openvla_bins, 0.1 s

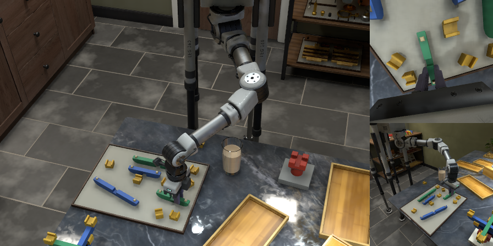R -22 262 1674, 4 73 68, 43 -62 65, 15. Base. Camera 1358, -4 -74 -68

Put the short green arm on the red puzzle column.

128 125 126 128 128 128 0 128 128 128
